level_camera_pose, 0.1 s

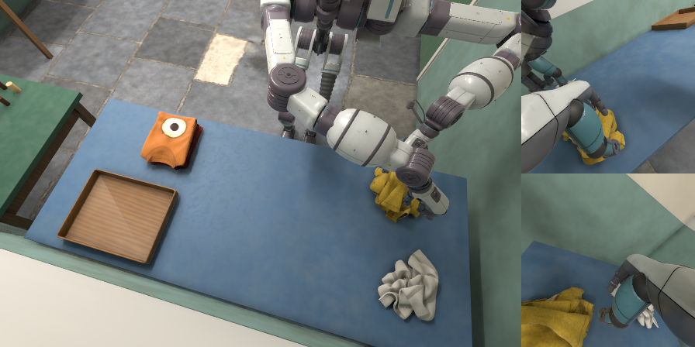R 522 894 253, 1 100 1, 78 0 -62, 22, tips 21 28 153, 22 88 155, 9 54 93. L 486 942 454, -15 98 8, 46 0 89, 38, tips 22 -18 153, 22 -99 155, 9 -54 93. Base. Camera 1053, -2 92 40, 100 2 0
R631724313501600501578500438022t500500500i500500500m500500500 L621735364485598508546500589038t500500500i500500500m500500500 B500500500

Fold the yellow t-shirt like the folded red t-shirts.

R635726314500600500579500438022 L622737364485598508545500589038m500501500
